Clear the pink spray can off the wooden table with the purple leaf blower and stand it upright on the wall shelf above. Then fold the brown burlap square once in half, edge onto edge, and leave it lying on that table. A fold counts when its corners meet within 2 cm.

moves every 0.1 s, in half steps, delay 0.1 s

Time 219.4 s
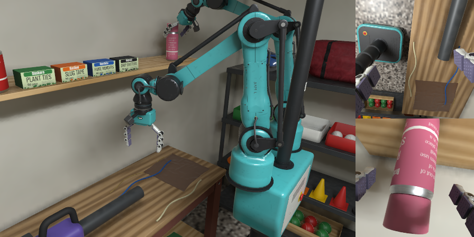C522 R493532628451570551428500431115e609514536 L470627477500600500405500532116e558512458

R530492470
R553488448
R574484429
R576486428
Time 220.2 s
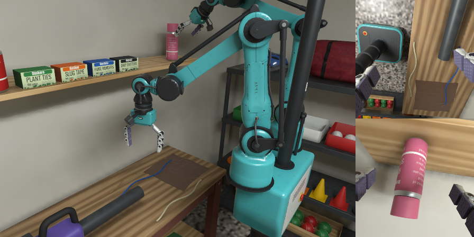C522 R509530612450570551428500431115e627511524 L470627477500600500405500532116e558512458

R503498500
hold
R508496497
R517508492500496497460 L508498504500500500460
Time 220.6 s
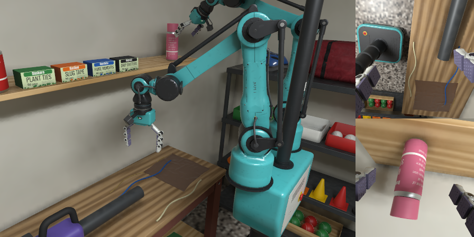C522 R508530612451571551428500431115e627511524 L470627477500600500405500532116e558512458

R529528486501488494460 L513504518500502500460
R548554477502478489460 L521510534500504500460
R566576471501470484460 L530514550500506500460
R575592466501468482460 L536516558501506502460
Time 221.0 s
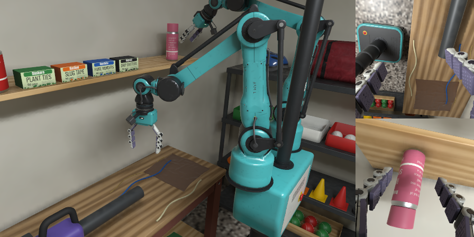C522 R515538608449573546436504423071e634512519 L472629482500600499406500534076e558512459

R576602468500468483461 L541518564501506502460
R567604472500470483500 L540520567502506499472
R556604481500470483500 L540522570502506499500
R543594488501468482500 L540522570502508499500
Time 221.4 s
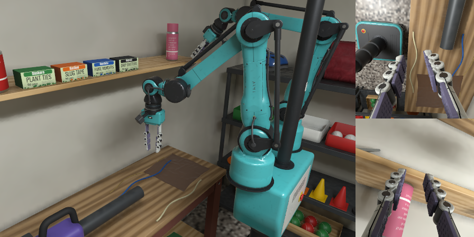C522 R527557603449578537453511412032e642514512 L479633494500600500407500538032e557512461

R532582493500466480500 L540522570
R529572496500462477500 L542522569502508499500
R527574500500462477500 L542522569502508499500
R526582501500460477500 L542522569502508499500
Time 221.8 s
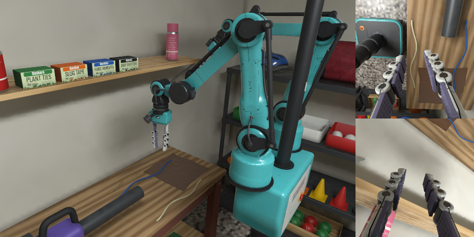C522 R532572603452584526476516404032e640513511 L486637507500600500409500542032e555513464

R524594505500460477500 L540522570502506499500
R525600506502460479500 L539522568502506499500
R523602508503460478500 L540522567502506499500
R525602506503460478500 L540520567503508500500
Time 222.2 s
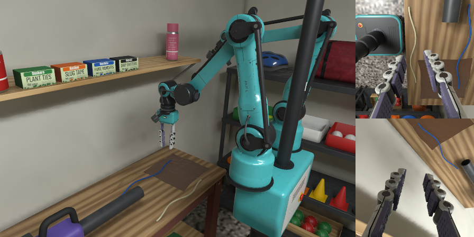C522 R536590604458589516502519402032e633512516 L493642520500600500411500546032e553514470

R525602506502462476500 L542520569503508500500
R526602505500462477500 L542522569500508500500
R525602506500462477500 L540522570500506500500
R525602506500460477500 L539522568502506499500
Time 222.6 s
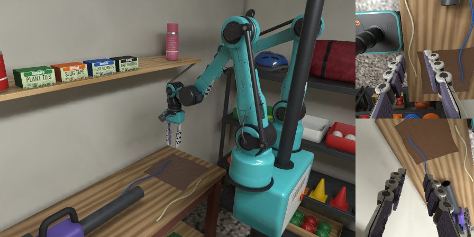C522 R540609605467594508528518406032e625511526 L500646532499600499413500550032e551516477

R525602506502460476500 L539522568502506499500
R524602505503460478500 L540522567502508499500
R524600505502460479500 L542522566502508499500
R525600506502460479500 L540520567502508499500
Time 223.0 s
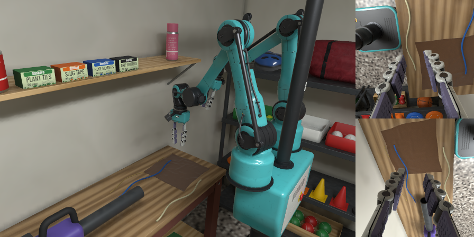C522 R544628607479598503552514416032e615513538 L507651545500600500415500553032e549519485

R525600506500462477500 L539520566502508499500
R523600508502462476500 L537520562
R522598506503462478500 L535518556502506499500
R519586506503466480500 L528514547
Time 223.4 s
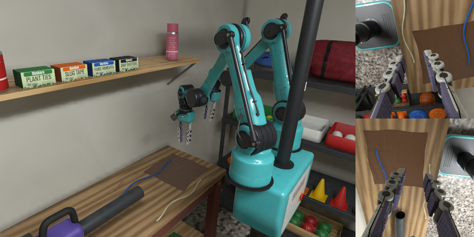C522 R548647609492600500572506431032e603519551 L514655556500600500418500557032e549523493

R517568502501472484500 L521510534502504499500
R513544500500482490500 L514506519
L509502508
hold
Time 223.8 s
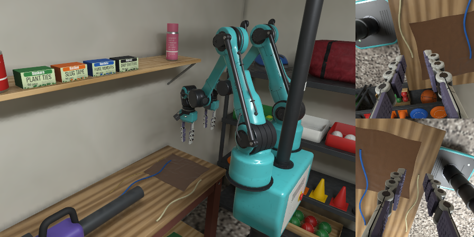C522 R550657610499600500581501441032e597523558 L516657562500600500419500558032e549525497

L500496497
hold
hold
hold
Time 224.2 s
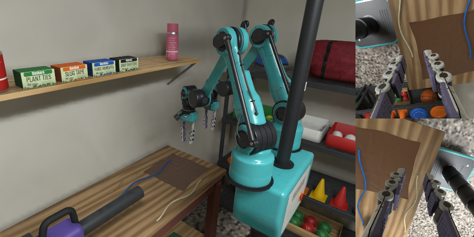C522 R550657610499600500581501441032e597523558 L516656562500600500419500558032e549525497

hold
R498496494 L499498496
L498498494
hold
hold
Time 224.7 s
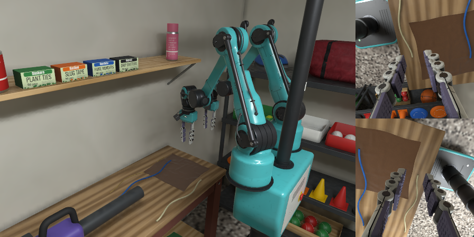C522 R550657609499600500581501441032e596523558 L516657561500600500419500558032e549525497

R500498497
hold
hold
R500502497 L502502496
R500512497e497518502 L502512496e500518503
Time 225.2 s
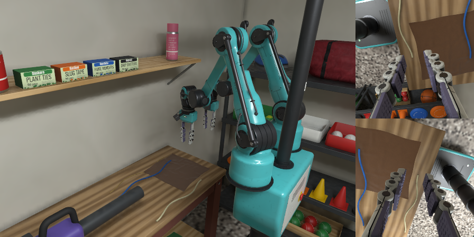C522 R550657609499600500581501441032e596524558 L516657561500600500419500558032e549525497

R500524497e497532502 L500524497e500532503
R500538497e498546501 L500538497e500546500
R500546497e495552504 L500548497e498552504
R500558497e490558510 L500558497e496558511
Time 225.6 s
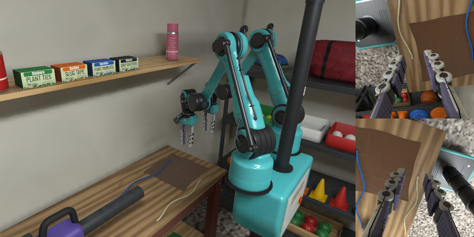C522 R550664609499600500581501441032e596530558 L516663561500600500419500558032e549532497

R500558497e490558510 L500558497e494558512
R500554497e493556508 L500554497e496556508
R500548497e495554504 L500548497e498554504
R502546496e497554502 L500548497e500554503
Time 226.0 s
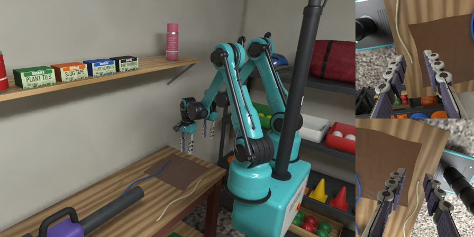C522 R550675609499600500581501441032e595540559 L516674561500600500419500558032e548541498

R502548496e497554502 L502548496e500554503
R500546497e497552502 L500546497e500552503
R500544497e497552502 L500544497e500550503
R500544497e498552501 L500544497e498552501
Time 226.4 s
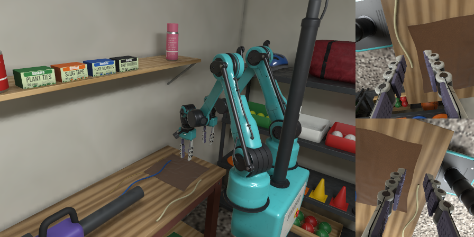C522 R550683609499600500581501441032e595549559 L516683561500600500419500558032e548550498

R500550497e497556502 L500550497e498556504
R500550497e495556504 L500550497e498556504
R500548497e495556504 L500550497e498554504
R500548497e497554502 L500550497e500554503
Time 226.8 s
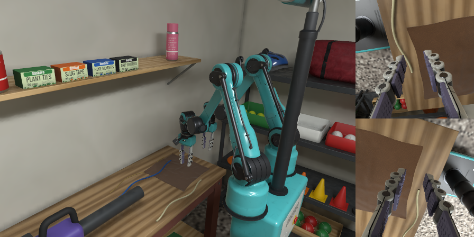C522 R550693609499600500581501441032e595558559 L516692561500600500419500558032e548560498

R500548497e495554504 L500548497e498554504
R500548497e495554504 L500548497e498554504
R502546499e497554502 L502546499e500552503
R502544499e498552501 L500546497e500552503
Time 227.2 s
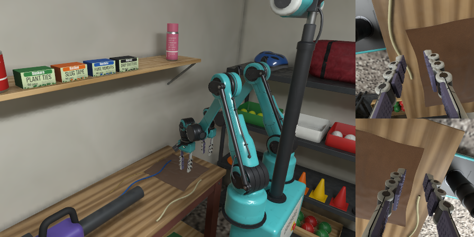C522 R550702609499600500581501441032e595567559 L516701561500600500419500558032e548569498

R500540497e502550499 L500540497e502548499
R500530497e502544496 L500530497e504542495
R500518497e502530496 L500518497e502528496
hold
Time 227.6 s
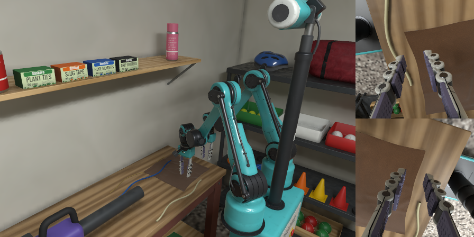C522 R550708609499600500581500441032e596575558 L516708561500600500419500558032e549576497

hold
hold
hold
hold
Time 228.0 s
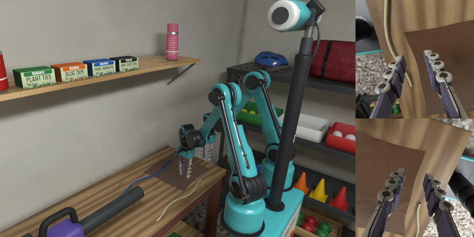C522 R550709609499600500581501441032e596575558 L516708561500600500419500558032e549576497

hold
R497518492 L504518505
R492540489 L506542511
R486562485500500497500 L507564520498502501500
R485570486 L507572520
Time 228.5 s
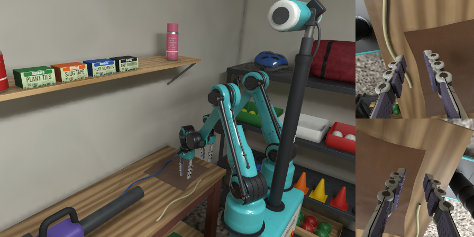C522 R549713608499600500581501441032e592578561 L517713563500600500419500558032e547580502

R488566487 L508566517
R493554488 L507556510
R497540492 L504542505
R499528496 L502532499
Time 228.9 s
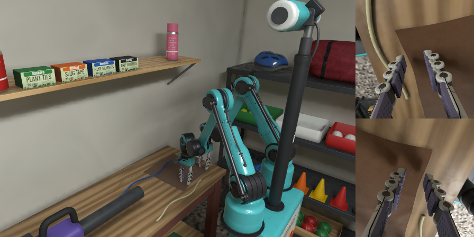C522 R547725606501600500581500441032e585585566 L518725566500600500419500559032e544588511

R500516497 L500518497
hold
hold
hold
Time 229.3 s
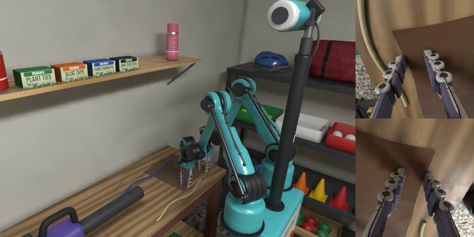C522 R547728606500600500581500441032e584587568 L518728566500600500419500559032e543589512

hold
R500502497
L499502498
R500504497
hold
L500504497
hold
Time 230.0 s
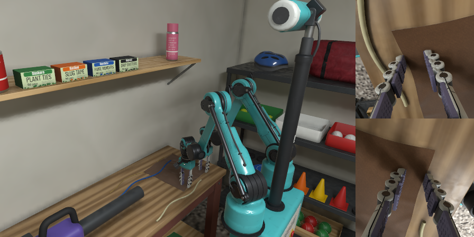C522 R547728606500600501581500441032e584587568 L518728566500600500419500559032e543589512

hold
R499504498499498498490 L499502498500500500490
R499504498499498498490 L499502498500500500490
R499504498499500498490 L499502498500500500490
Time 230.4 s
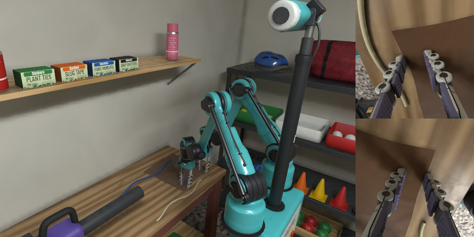C522 R547728606500600500581500442022e584587568 L518728566499600500419499559029e543589512

R499502498500500500490 L499502498499500498490
R502502499500500500490 L500502500499500498490
R502502499500500500493 L500502500500500500490
R502502499499500498494 L502502499500500500494
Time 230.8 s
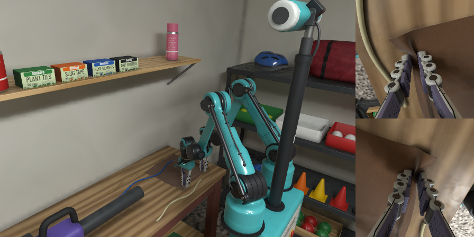C522 R547728606500600501581500442006e584587568 L517728566499600500419500559009e543590512

L500500497500500500495
L500500497
hold
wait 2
R489476506501500502500 L491476504501500502500
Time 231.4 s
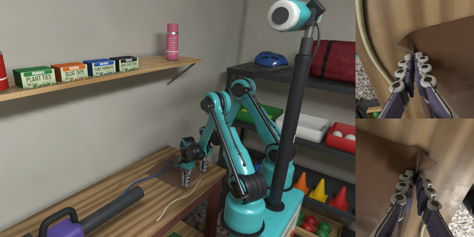C522 R547728606501600500581500442006e584587568 L518728566499600500419499559002e543590512

R478452514502500503500 L480452513
R465430524504500505500 L467432522502500503500
R459426528504500505500 L459428528504500505500
R448432537506500508500 L448436534506500508500
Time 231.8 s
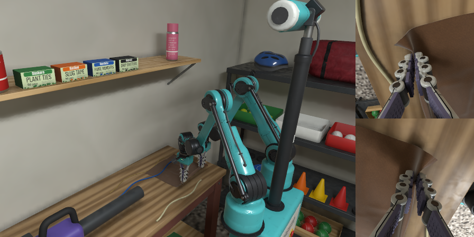C522 R541719610499600501581502442006e587582564 L513719570498600501419498559002e544585508

R438444544507500510500 L441446542507500510500
R430458550508500511500 L435458546508500511500
R427470552508500511500 L430470550508500511500
R424486552508500511500 L426486551508500511500
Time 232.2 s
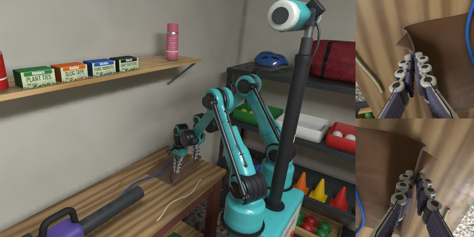C522 R530711619493600505581509442006e588582563 L502711578492600505419491559002e543584506

R422498553508500511500 L426498551510500513500
R424514552508500511500 L428512551510500513500
R428524551508500511500 L430522550508500511500
R433532548510500513500 L435532546508500511500
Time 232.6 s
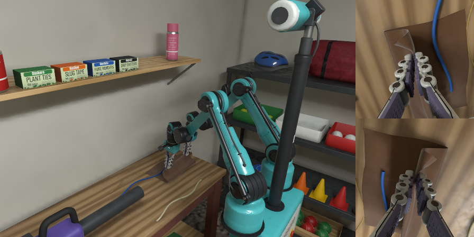C522 R516713629487599510580516443006e582588567 L488713588486598510420483558002e539590510

R438536544508500511500 L438536541508500511500
R446538538507500510500 L448538537507500510500
R454538532506500508500 L456536531505500506500
R462538526 L464536525504500505500
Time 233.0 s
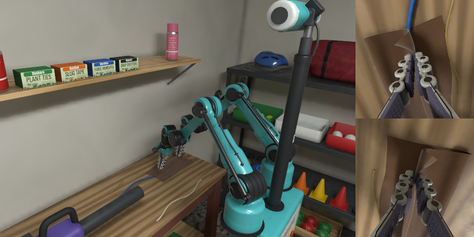C522 R506720636481597513579523443006e576596572 L478720595481597513421477557002e534598516

R470532520504500505500 L472532519504500505500
R481520512 L483520510
hold
hold
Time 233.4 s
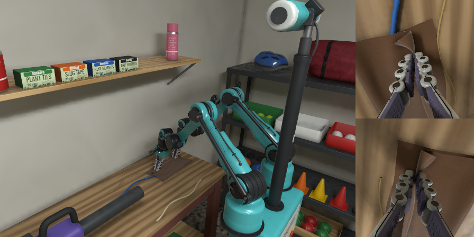C522 R502725639480597515579525444006e573601574 L474725598479597515422474557002e531603518

hold
hold
hold
R502498499500500500539 L500498497500500500540
L500496497500500500540
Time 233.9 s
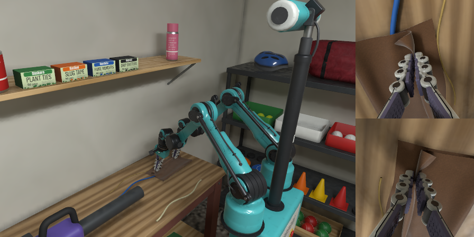C522 R502725639479597515579525444006e573601575 L474725598479597515422474557002e531603518

L500496497500500500540
L500496497501500502530
hold
hold
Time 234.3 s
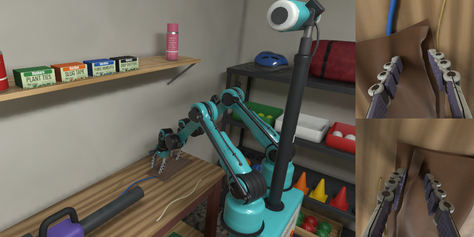C522 R502725639479597515579525444046e573601575 L474725598478596515422474557046e532603518

R499492498 L500494497
R497472500 L497474500
R496446501 L496448501
R502420503 L495422494
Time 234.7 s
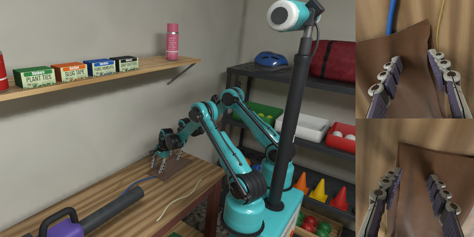C522 R501723640479597515579525444045e574599574 L474722598478596515422473557046e532601517

R512406506 L495406484
R523398510 L497398472
R528400511 L498398467
R528414511 L498414467
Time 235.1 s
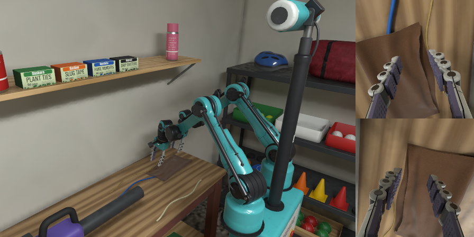C522 R504707641480597515579525444045e581590569 L473706596478596515422474557046e536591509

R523434508 L497434472
R514460505 L497460482
hold
L500494497
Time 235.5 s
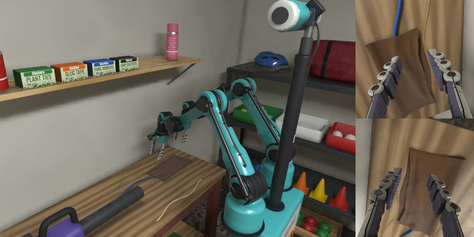C522 R507696643479597515579525444045e585586567 L473696591478596515422473557046e538586505

R500496497
hold
hold
R500496497
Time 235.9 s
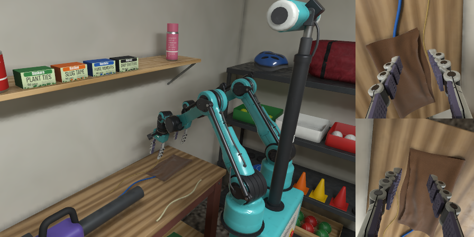C522 R507696643479597515579525444045e585586567 L473696592478596515422473557046e538586505

hold
hold
hold
hold
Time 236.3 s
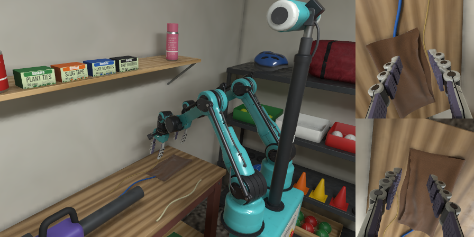C522 R507696643479597515579525444045e585586567 L473696592478596515422473557046e538586505

hold
hold
hold
hold
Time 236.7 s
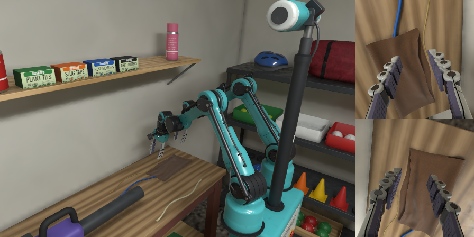C522 R507696643479597515579525444045e585586567 L473696591478596515422473557046e538586505

done
